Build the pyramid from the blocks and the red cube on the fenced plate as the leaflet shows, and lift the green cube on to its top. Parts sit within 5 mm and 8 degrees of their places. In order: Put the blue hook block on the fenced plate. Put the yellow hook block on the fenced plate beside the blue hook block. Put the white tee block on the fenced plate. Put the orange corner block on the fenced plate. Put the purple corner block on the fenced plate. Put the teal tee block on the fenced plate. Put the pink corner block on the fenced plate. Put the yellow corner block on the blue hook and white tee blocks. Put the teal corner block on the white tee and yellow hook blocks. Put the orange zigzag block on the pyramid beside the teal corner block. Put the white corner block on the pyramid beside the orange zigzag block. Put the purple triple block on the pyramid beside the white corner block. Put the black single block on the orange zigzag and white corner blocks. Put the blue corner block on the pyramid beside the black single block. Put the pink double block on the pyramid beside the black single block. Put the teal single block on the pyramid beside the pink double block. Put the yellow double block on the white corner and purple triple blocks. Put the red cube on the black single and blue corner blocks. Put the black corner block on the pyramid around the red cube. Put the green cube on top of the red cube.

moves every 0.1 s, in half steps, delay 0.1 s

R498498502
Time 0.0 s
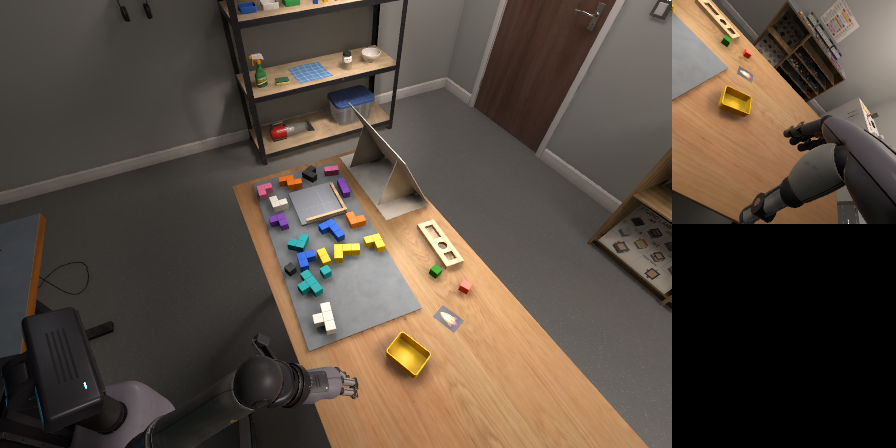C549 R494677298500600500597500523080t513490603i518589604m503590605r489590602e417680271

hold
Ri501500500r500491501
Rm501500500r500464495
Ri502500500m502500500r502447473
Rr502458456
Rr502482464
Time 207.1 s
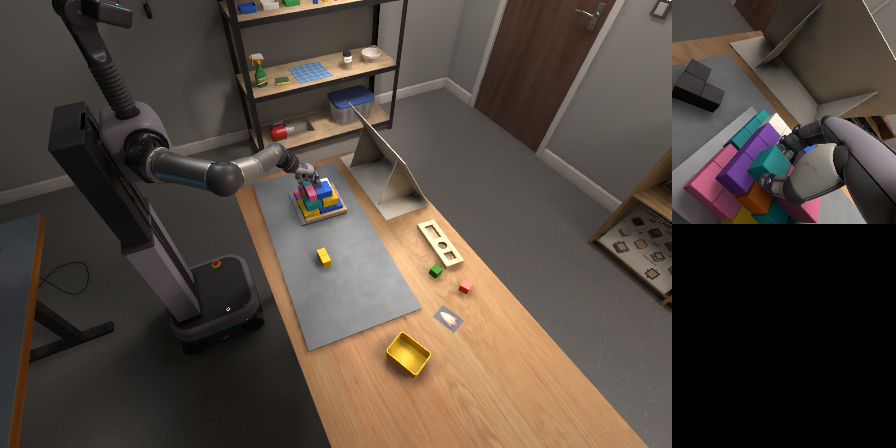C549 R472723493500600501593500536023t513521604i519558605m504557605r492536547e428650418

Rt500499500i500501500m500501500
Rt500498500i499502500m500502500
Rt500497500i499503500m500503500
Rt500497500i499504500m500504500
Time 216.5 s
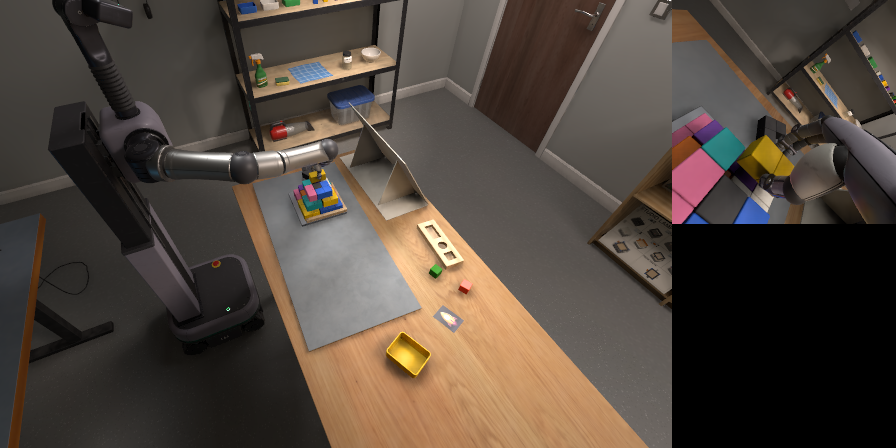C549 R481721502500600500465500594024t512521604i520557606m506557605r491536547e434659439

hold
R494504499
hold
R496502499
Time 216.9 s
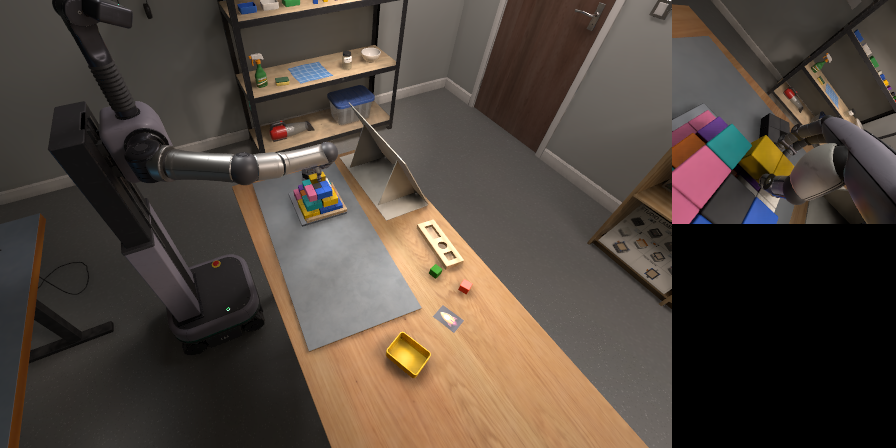C549 R481723502500600500465500594024t512521604i520557606m506557605r491536547e434660440

hold
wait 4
R496498499
hold
hold
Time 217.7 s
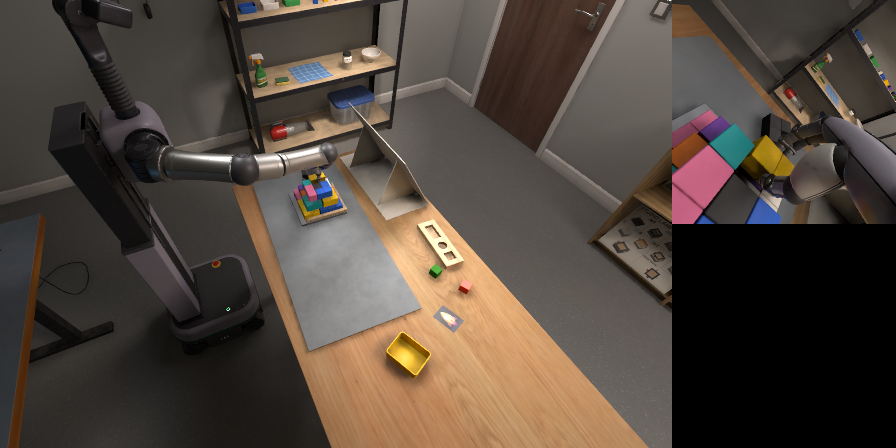C549 R481723502500600500465500594024t512521604i520557606m506557605r491536547e434660439

hold
Rt503521494i499489497m499490496
Rt501507498i500496499m499496499
Rt500499500i500501500m500501500
Rt500498500i499502500m500502500
Rt500498500i499503500m501503500
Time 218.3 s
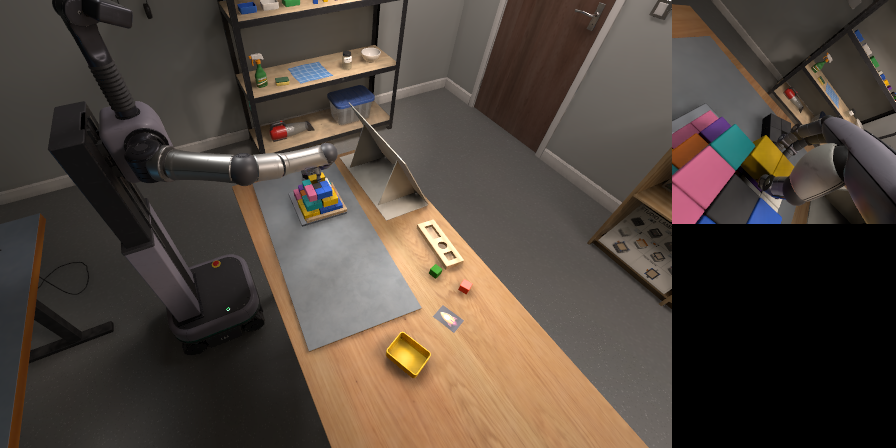C549 R481723502500600500465500594026t513519604i521558606m506558605r491536547e434660439

Rt500497500i500504500m500504500
Rt500495500i500505500m500505500r500499504
Rt500497500m499503500r501498505
Ri500501500r501498506
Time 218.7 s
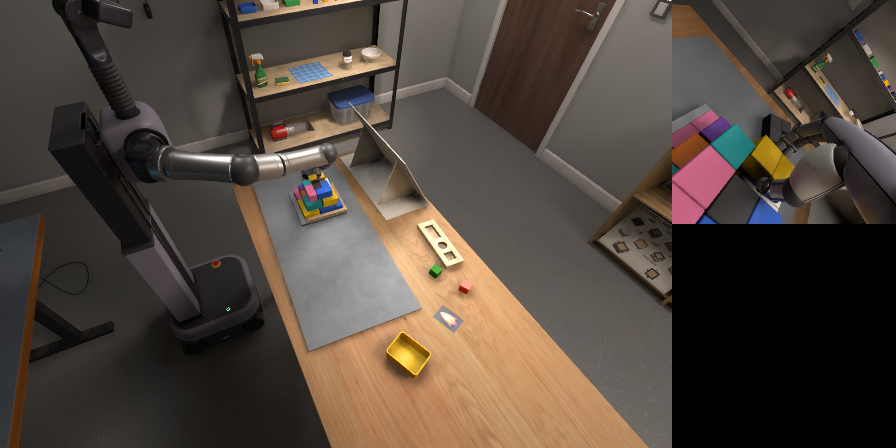C549 R481723502500600500465500594034t512516605i520563606m506563606r491535548e434660439

Rr500499505
R498498502498500500500
R496496503488500496500
R495492505477500493500
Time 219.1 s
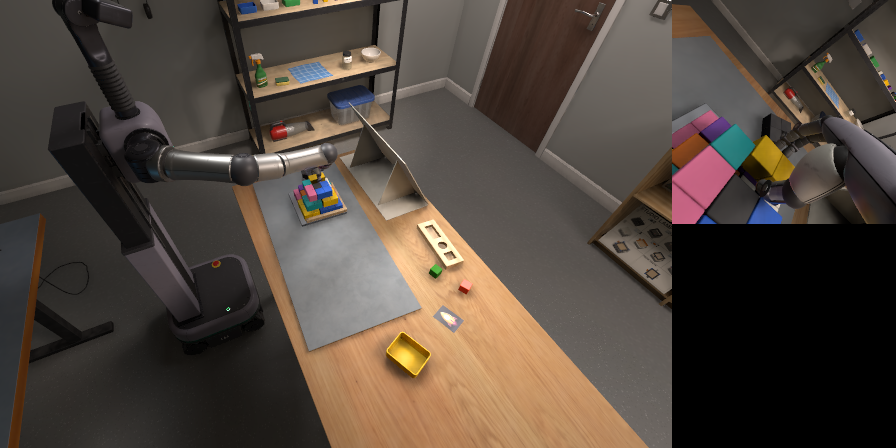C549 R481723502500600500465500594037t512514605i520564606m505564606r491533555e434660439

R495492507471500490500
R495492507471500490500
R495494505475500491500
R495492505475500491500
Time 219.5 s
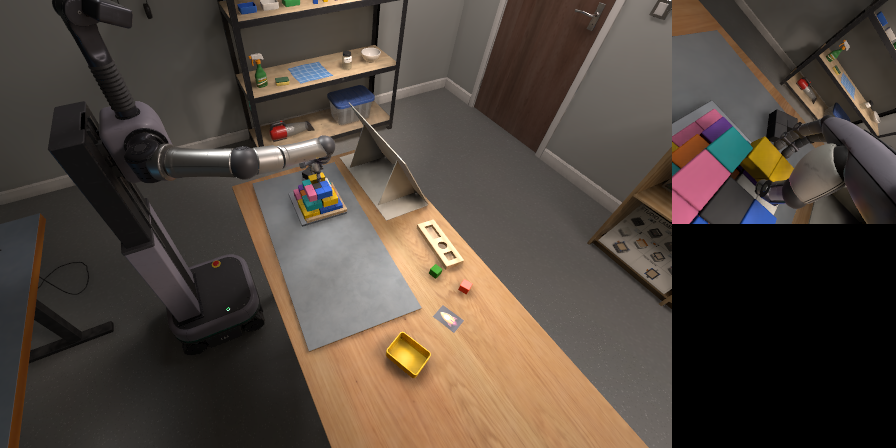C549 R480723502503599488465512593037t512514605i520564606m505564606r491534555e435656443

R497492506471500488500
R495492507469500488500
R498494500477500491500
R501496490487500494500
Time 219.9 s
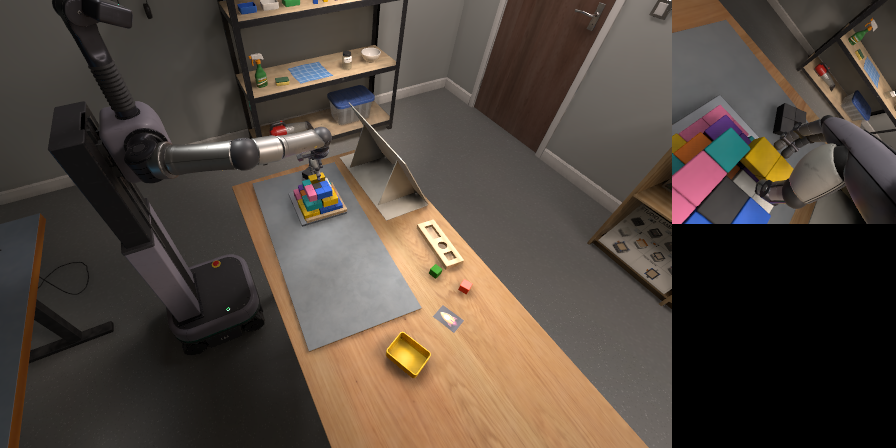C549 R480722502509596473466529590037t512514605i520564606m505564606r491534555e435652448

R505498478
R507498475
R507498479
R504498484
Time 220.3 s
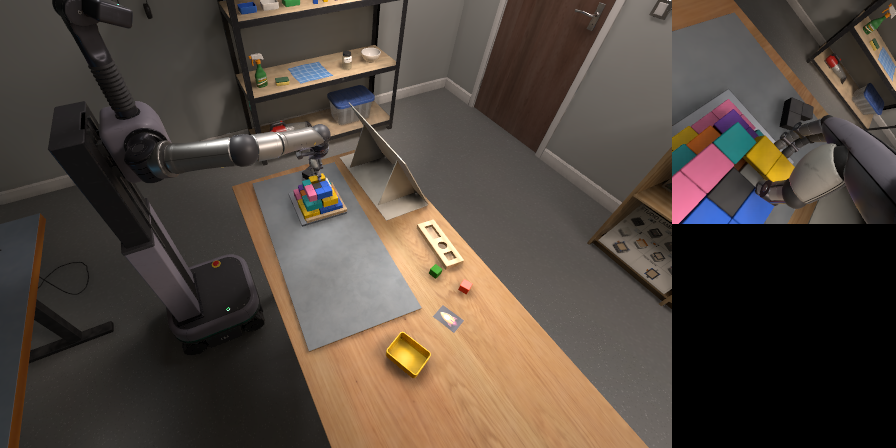C549 R481721500512593465467537587037t512514605i520564606m505564606r491534555e434650448

R501498490
R501498494
hold
hold
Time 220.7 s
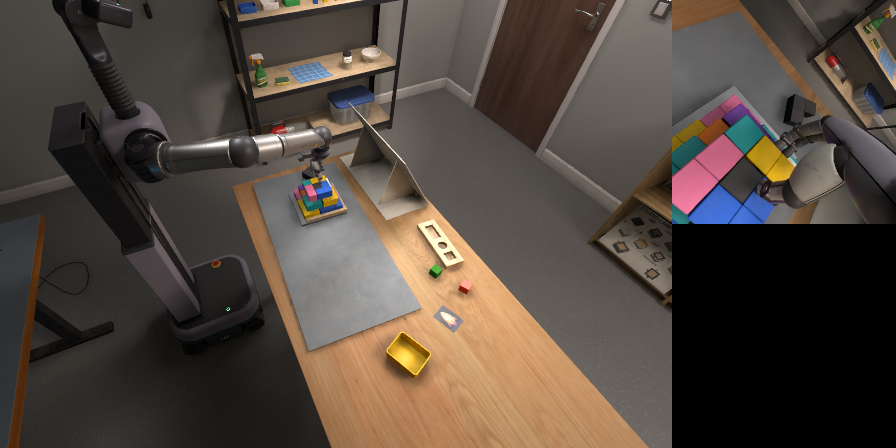C549 R482721497512593465467537587037t512514605i520564606m505564606r491534555e434650446

hold
R496492503t500499500i500501500m500501500
R495486505
R496470501500502500500e499490494
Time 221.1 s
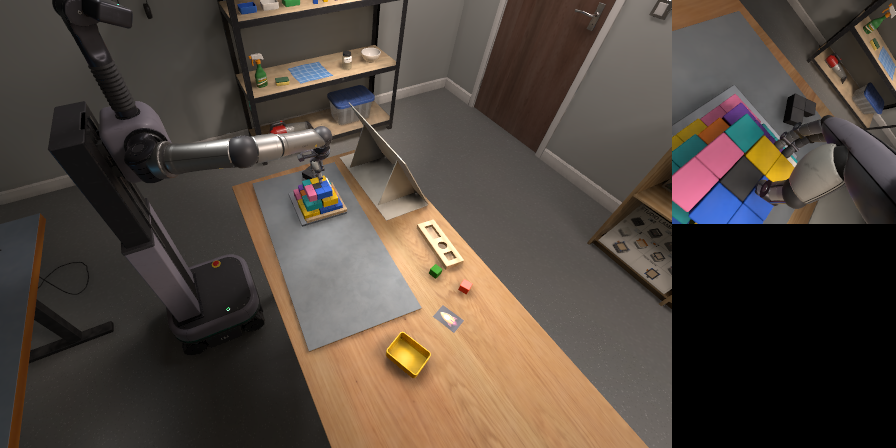C549 R482721497512593465467537587037t512514605i520564606m505564606r491534555e434650446

R501456492502506500500e496486481
R512454457508522501500
R524464420512538504500
R535480384518554502500
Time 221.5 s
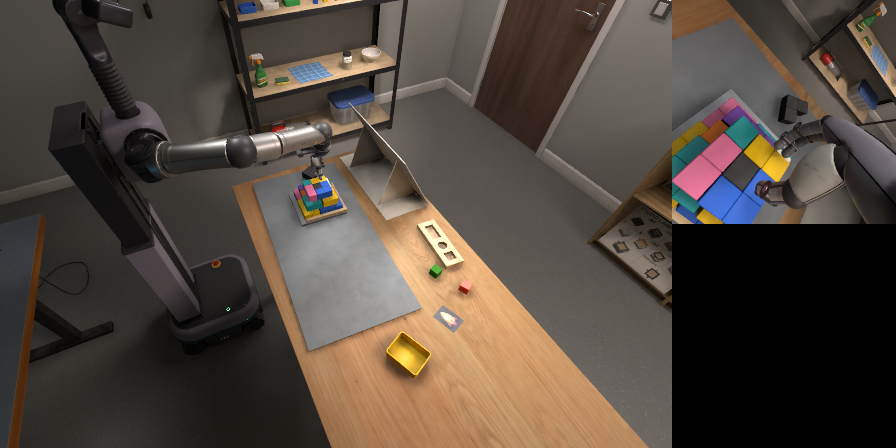C549 R483715494510594466473535590038t512514605i520564606m505565606r491534555e434648444

R540492364520562503500
R541510356522566501500
R541526356520566499500
R540538360521564497500e465538411
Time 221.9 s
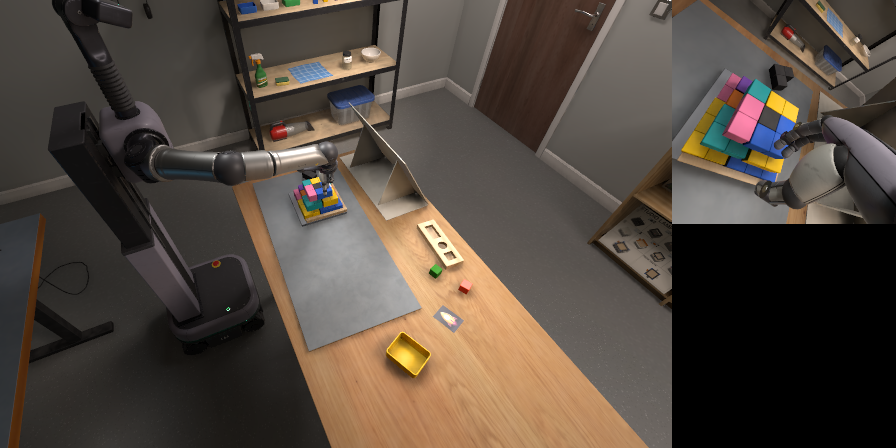C549 R489714475499597475502525597038t512514605i520564606m505565606r491534555e431648427

R540544362519564494500
R540548362519564492500
R538550362517564490500
R535550369516560488500
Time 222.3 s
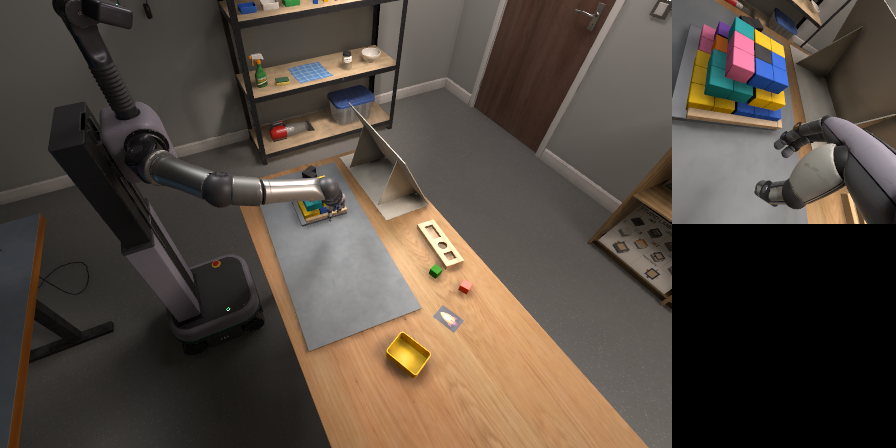C549 R498722449494599490543512590038t512514605i520564606m505565606r491534555e425654413

R532548381514556488500
R525542404509544489500
R517532430507534493500
R509518459503520494500
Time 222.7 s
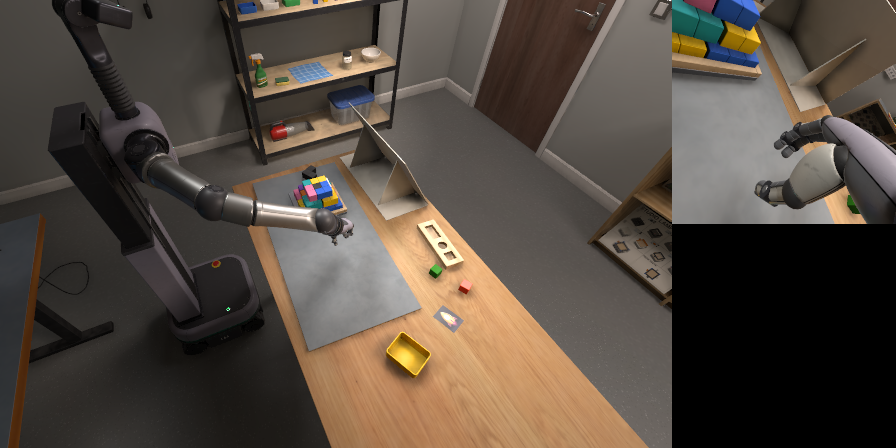C549 R503730430498600499568502573038t512514605i520564606m505565606r491534555e421659406

hold
R501500496
R498498502500500500500
hold
hold
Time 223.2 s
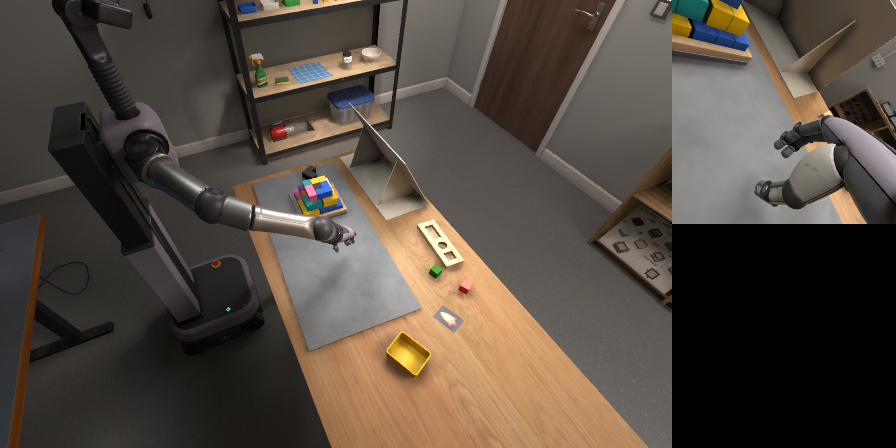C549 R504732426500600500573500568038t512514605i520564606m505565606r491534555e420661405

B500497501
B499490502
B499480504
B498468507
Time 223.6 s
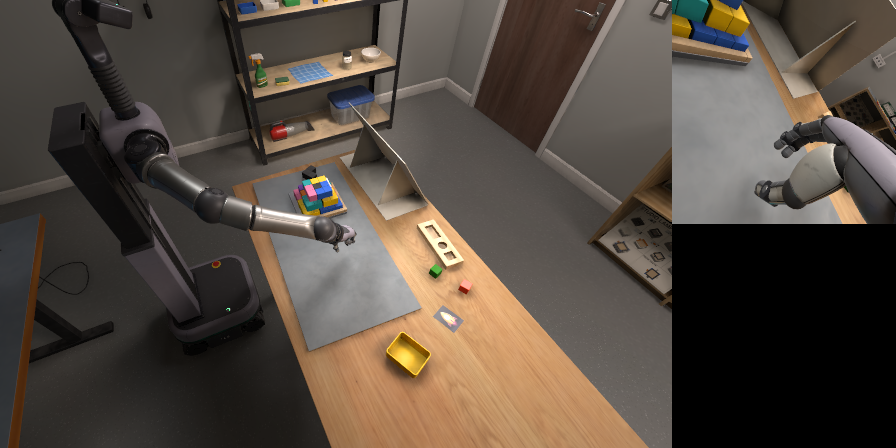C549 R505732426500600500573500569038t512514605i520564606m505565606r491534555e421661404

B498457509
B497448511
R500500498 B497441512
B497435514
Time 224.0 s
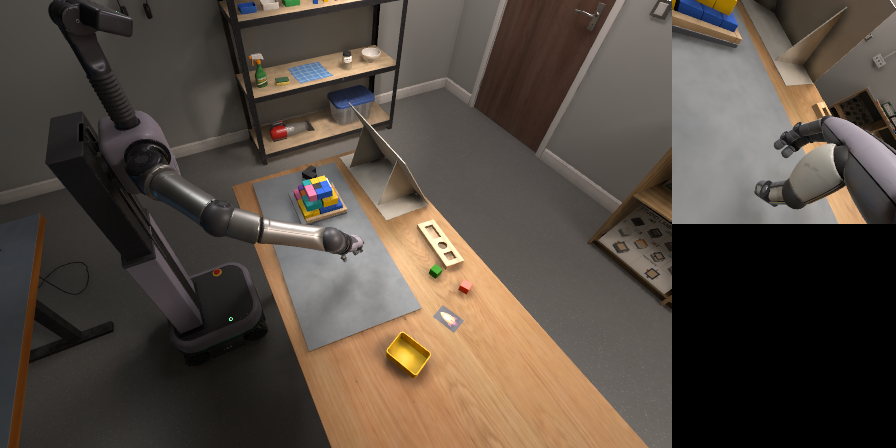C549 R512732414500600500571500570038t512514605i520564606m505565606r491534555e429661391

B497431515
B497429516
B497429515
B497430515
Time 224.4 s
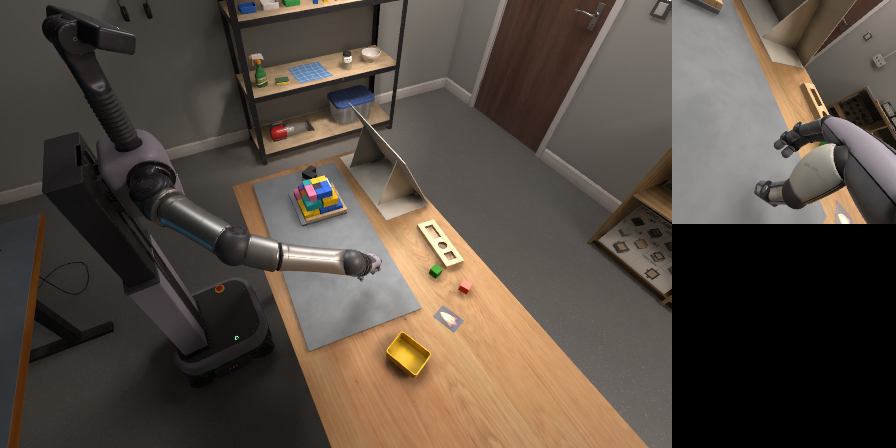C549 R525732396500600500568500573038t512514605i520564606m505565606r491534555e442661370

B497433514
B497438513
B497445512
B497454510
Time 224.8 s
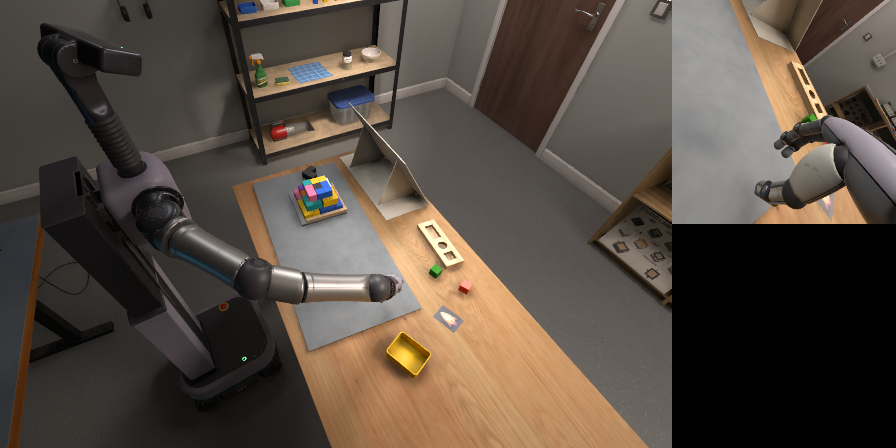C549 R537732380500600500565500576038t512514605i520564606m505565606r491534555e457661349

B498464508
B499474506
B499485504
B502494501
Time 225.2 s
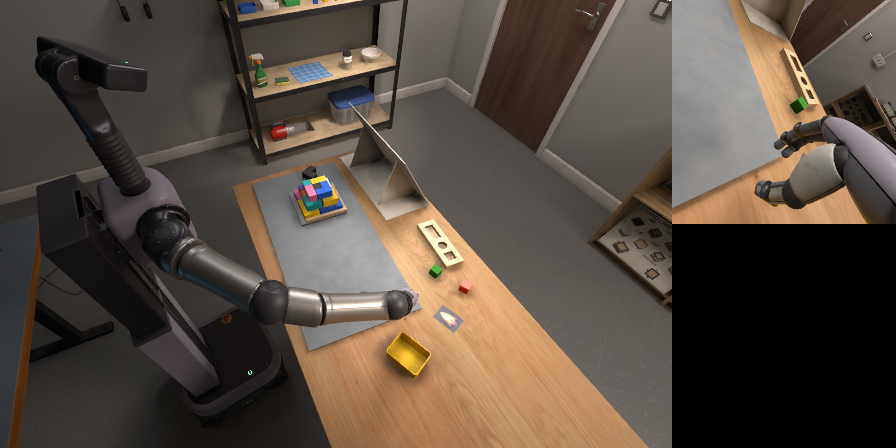C549 R546732369500600500563500577038t512514605i520564606m505565606r491534555e466661337

B511498500
B525498500
B538496500
B550494500
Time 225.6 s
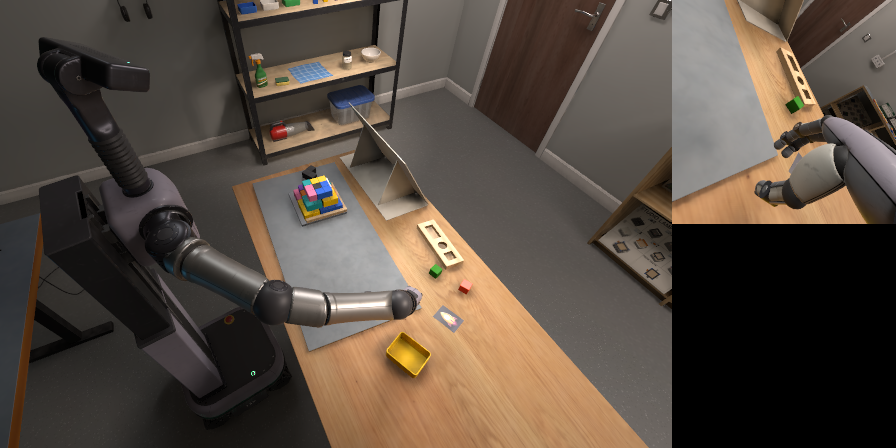C549 R550731369501600500563499578038t512514605i520564606m505565606r491534555e470661338

B558492500
B564491501
B566491501
B565491501
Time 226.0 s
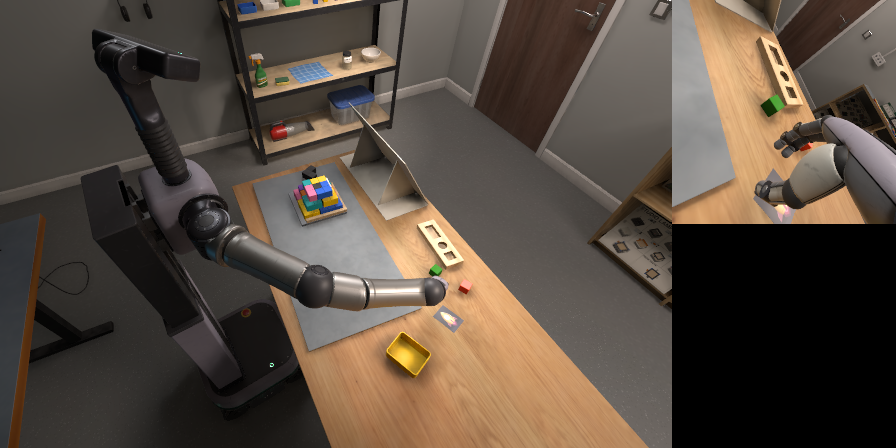C549 R571732379500600500563500578038t512514605i520564606m505565606r491534555e491661347

B560492500
B553493500
B543495500
B530496500
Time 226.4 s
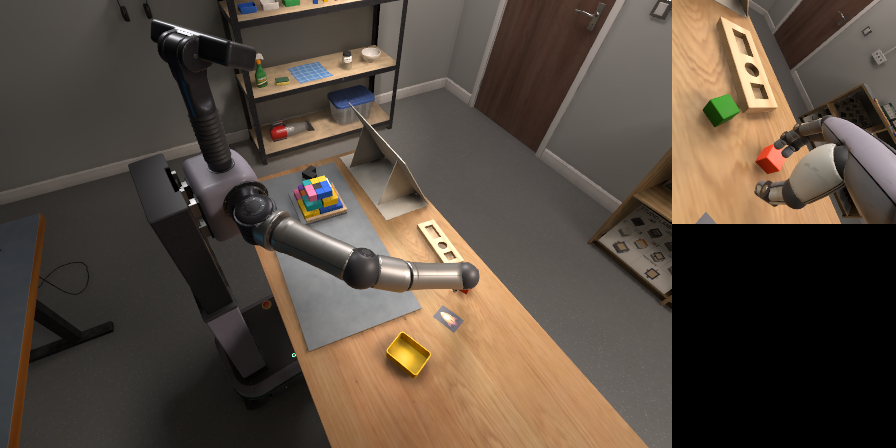C549 R595733390500600500563500578038t512514605i520564606m505565606r491534555e514661357

B516498500
hold
hold
hold
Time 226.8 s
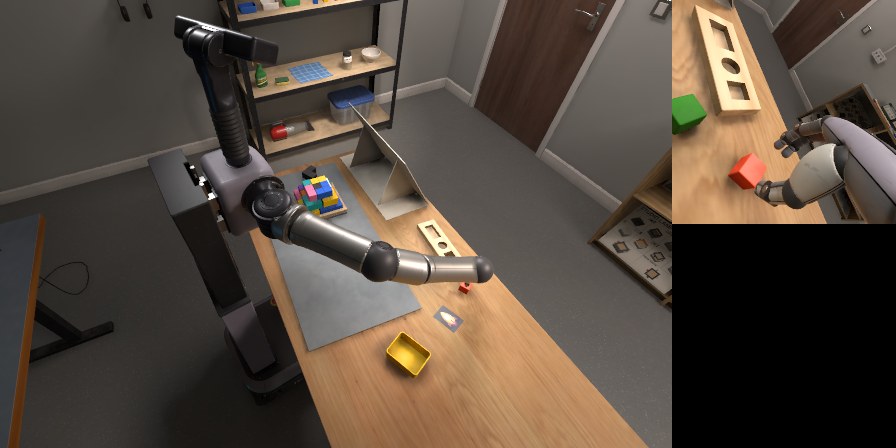C549 R603733393500600500563500578038t512514605i520564606m505565606r491534555e522661361

hold
hold
hold
hold
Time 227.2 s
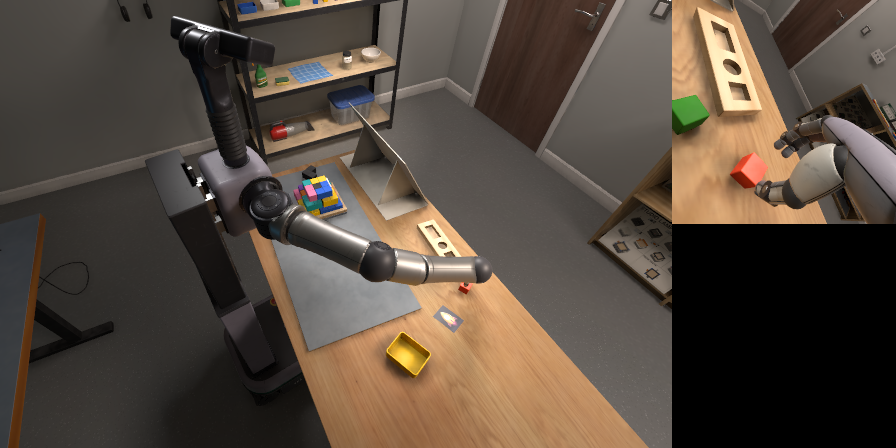C549 R602732393500600500563500578038t512514605i520564606m505565606r491534555e522661361

R498498502
R499510504
R501524506500498500500
R501538506
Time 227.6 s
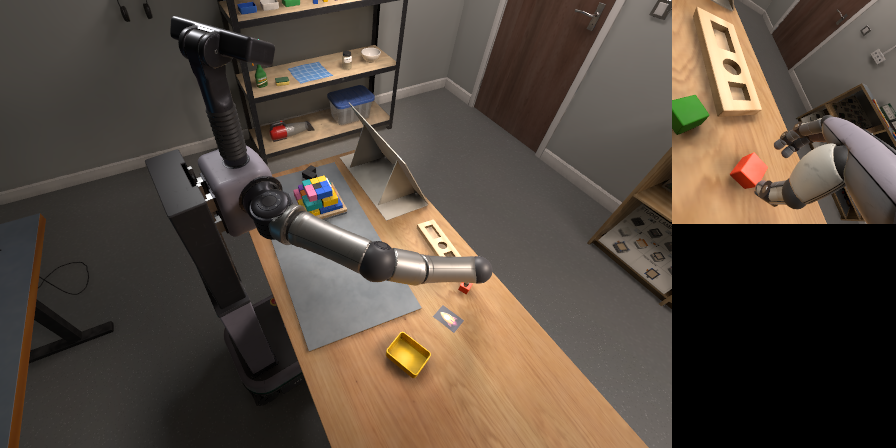C549 R602732393500600500563500578038t512514605i520564606m505565606r491534555e522661361

R499544504
R498542504
R496536501
R498524502
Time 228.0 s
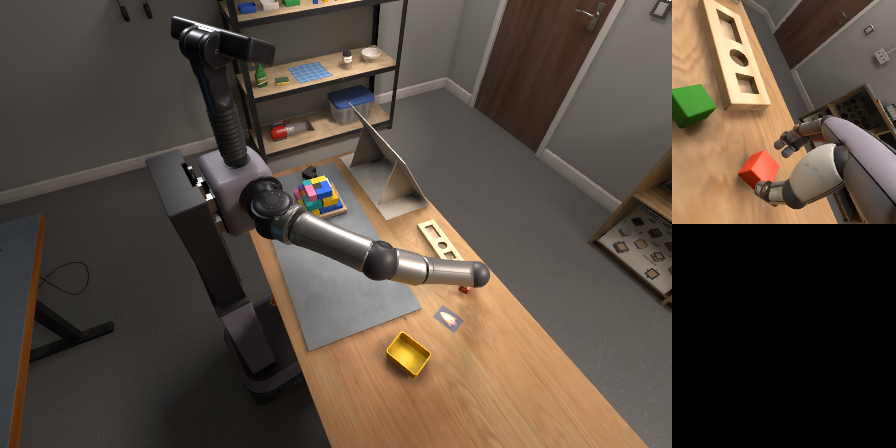C549 R602740394500600500562500578038t512514605i520564606m505565606r491534555e523665364

R498514502
R498506500
hold
hold
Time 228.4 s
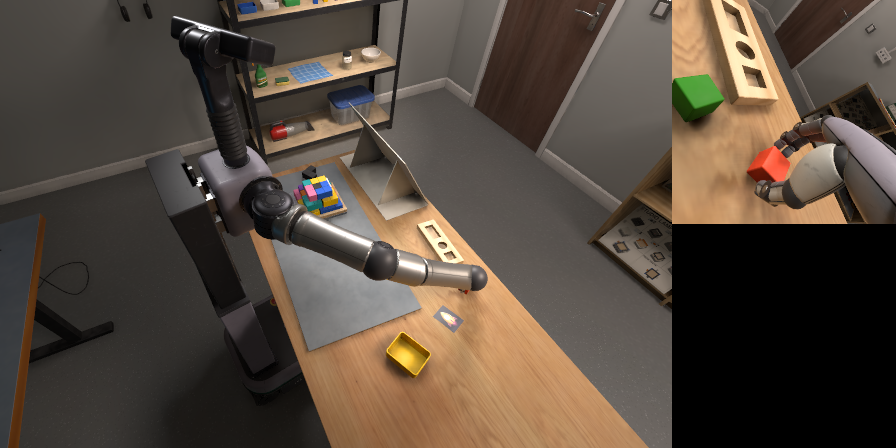C549 R602743394500600500562500578038t512514605i520564606m505565606r491534555e524667366

hold
Rt500509500i500490500m500491500
Rt500513500i500487500m500487500
Rt500512500i500487500m500487500
Rt501501499i500497499m500499499
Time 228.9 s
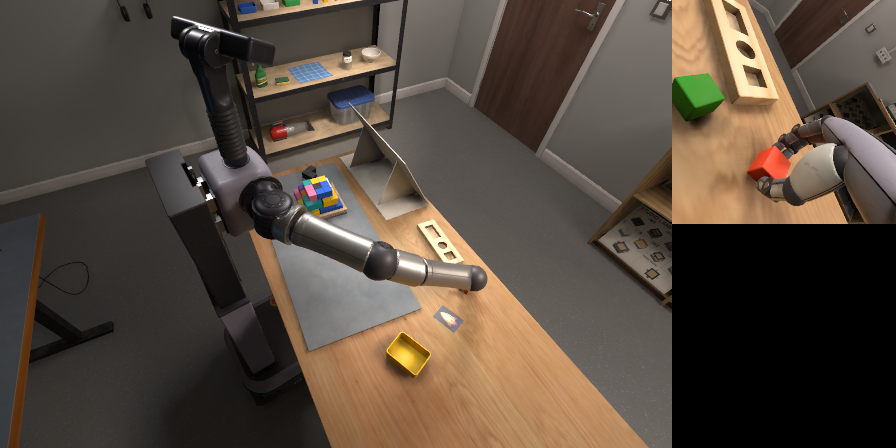C549 R602743394500600500562500578027t512519605i520558606m505558606r491534555e524667366

Rt502513496i499494497m500496497r500500499
Rt503524492i498490496m499492495r500500498
Rt503529490i498486496m499488495
Ri498485495r500500498
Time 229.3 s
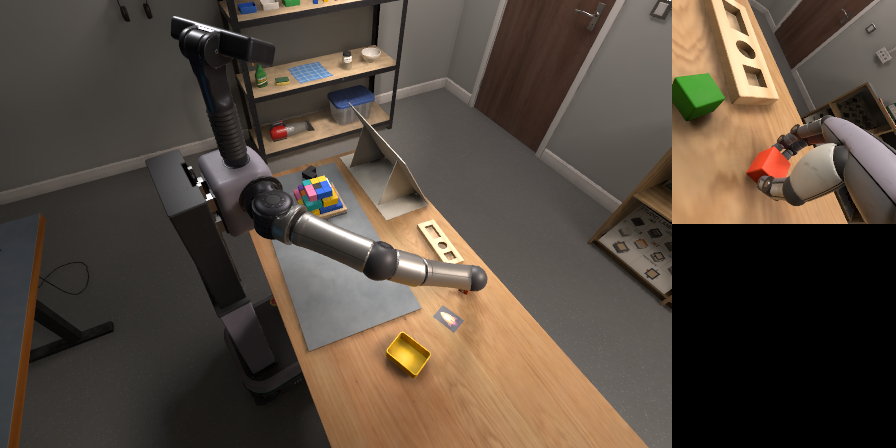C549 R602743394500600500562500578025t512519604i521556606m505557605r491534554e524667366

R498486502m500487495r500500498
R498468502r500500498
R489446507500498500500i497485495r500500498
R473426519500494500500
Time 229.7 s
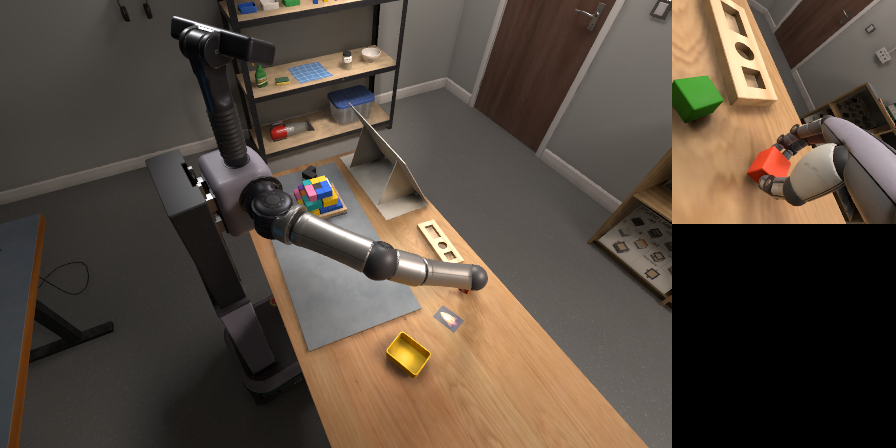C549 R602743394500600500562500578024t512520604i521556606m506557605r491534552e524666365

R446422541500488500500r500501498
R419432564500482500500
R397448581500476500500
R385458590500472500500r500501498e459486446
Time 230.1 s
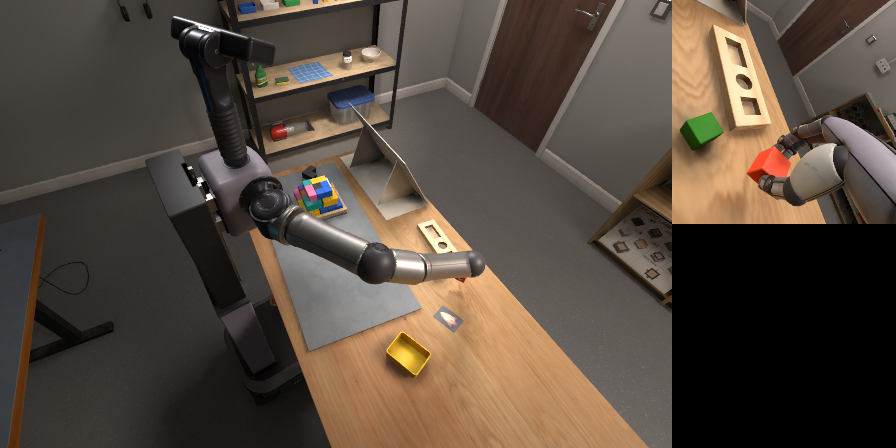C549 R596730399500600500558500582024t512520604i520556606m506557605r491534549e519658357

R381462591500472500500e463494457
R381464591500472500500e470498466
R381466591500472500500e479498477
R381468593500472500500
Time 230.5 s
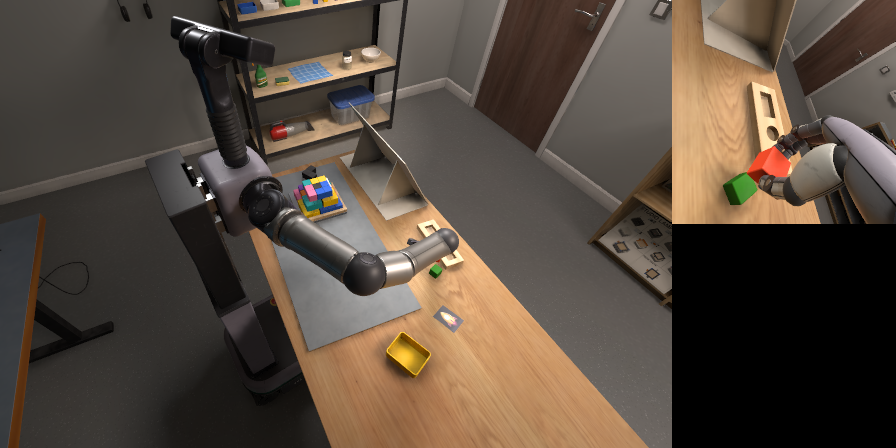C549 R576724414501600500544500590024t512520604i520556606m506557605r491535547e513655349

R381470593500472502500
R383470594500472502500
R383472594500472502500
R381474593500472500500
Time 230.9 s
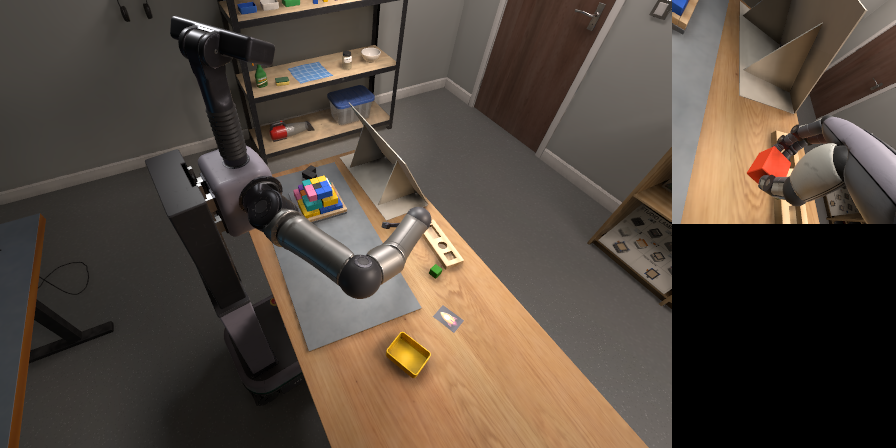C549 R559719427501600500531500595024t512520604i520556606m506557605r491535547e512654348

R381476593502472500500
R381478593502472500500
R381480593502470500500e537464559
R381482593500470502500t504528490r500501499e541460574
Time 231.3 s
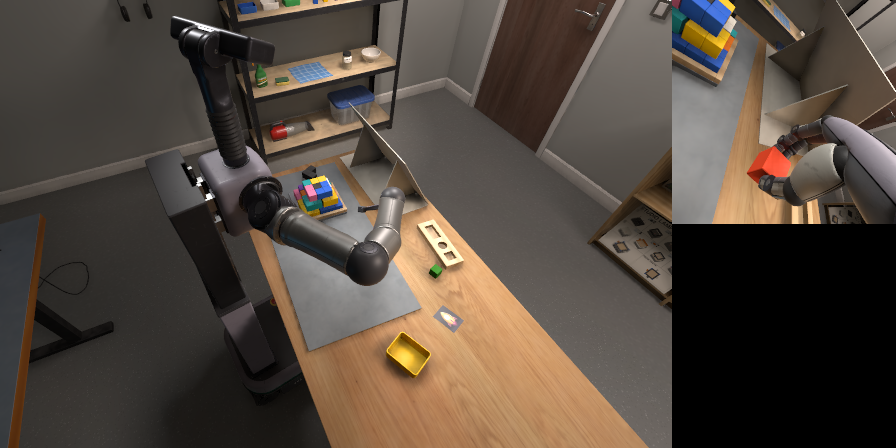C549 R537714445501600500513500599024t512520604i520556606m506557605r491535547e516649353

R379482593500472502500e541460588
R379484593500472500500e539456602
R379486593500472500500e536458614
R379488593502472500500e528462623
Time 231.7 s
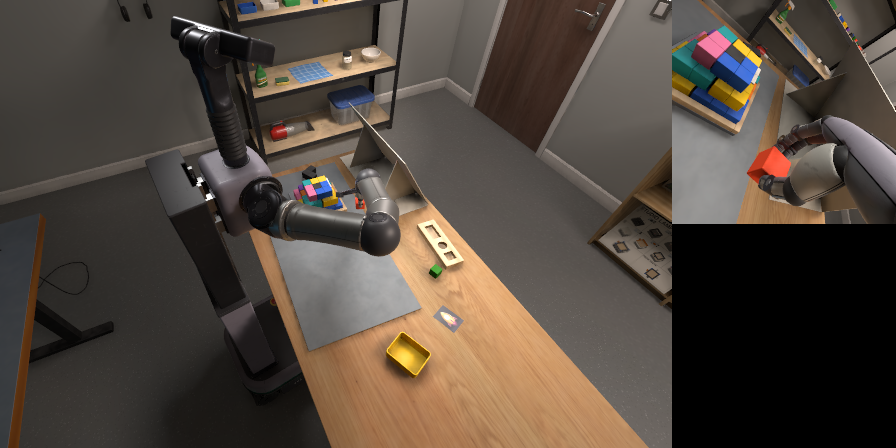C549 R517711460501600500497500600024t512520604i520556606m506557605r491536547e523642368

R379488593502472502500e521470630
R381490593502472500500e513480635
R383492592500472500500
R390494587500474500500
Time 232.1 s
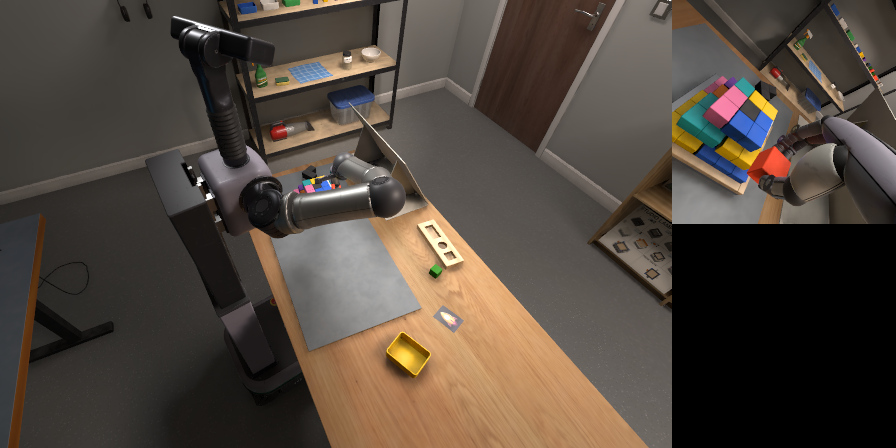C549 R497710475501600500480500598024t512520604i520556606m506557605r491536546e527636389

R403496576502478500500
R424496559502482500500
R446498539502488500500
hold
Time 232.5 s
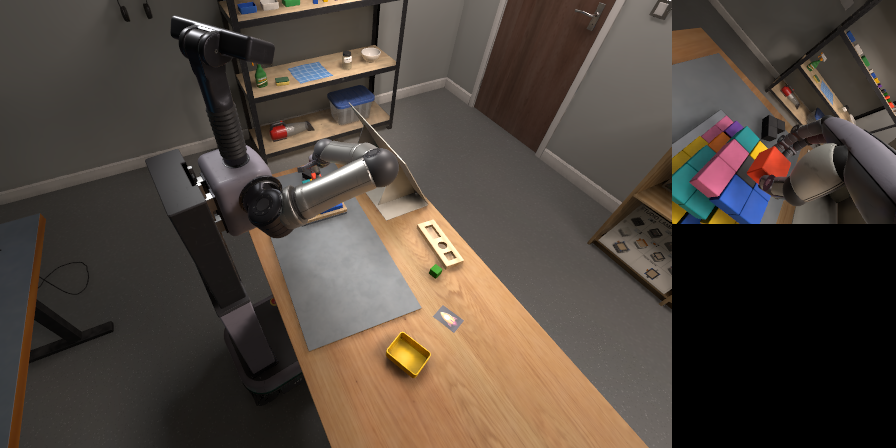C549 R481709488501600500468500595024t512520604i520556606m506557605r491536546e525634410

hold
hold
hold
hold
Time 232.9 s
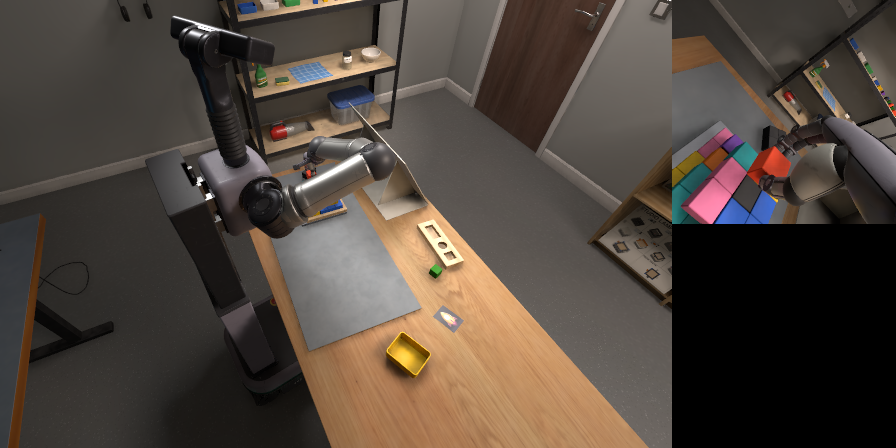C549 R476709491501600500464500593024t512520604i520556606m506557605r491536546e524634414

hold
R500500500
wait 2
R500508502498500504500
R498516502497502506500
R498526502
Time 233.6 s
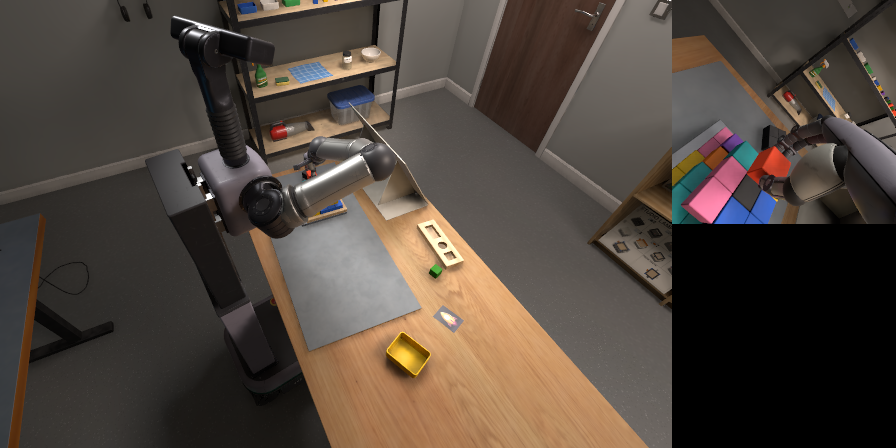C549 R477709491501600500464500593024t512520604i520556606m506557605r491536546e524634414

R496530499t505528490
R498528500
R498522500
R498514500
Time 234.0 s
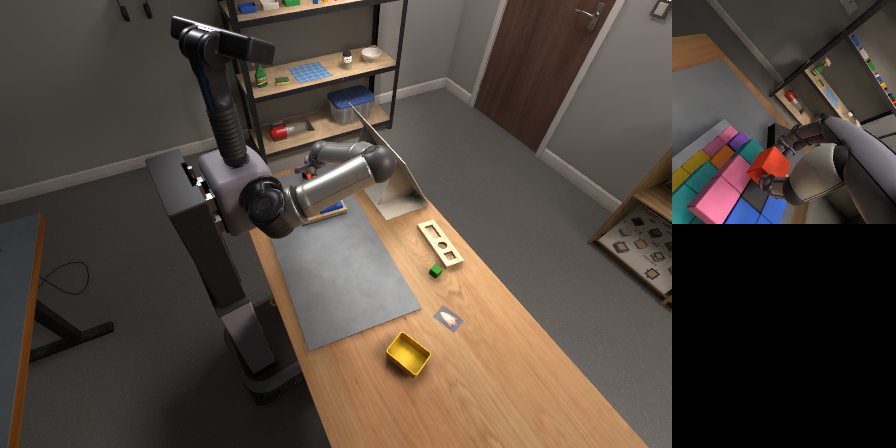C549 R476714491498600499465500594024t513520604i520556606m506557605r491536546e524637415

hold
R498502502
hold
hold
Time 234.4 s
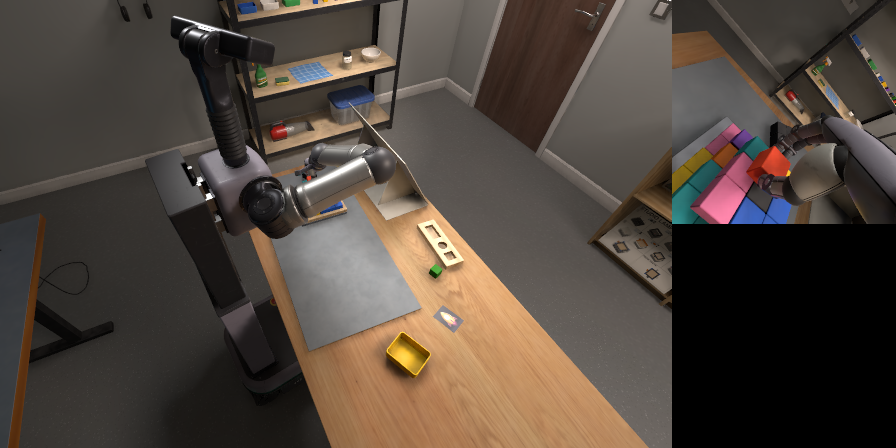C549 R476716491498600499465500594024t514520605i520556606m506556605r491536546e525638416

R500500500
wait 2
Rt501515496i499492498m499494498
Rt499500500i500499500m500499500
Rt500498500i500501500m500501500
Rt500498500i500503500m500503500
Rt500497500i500504500m500504500
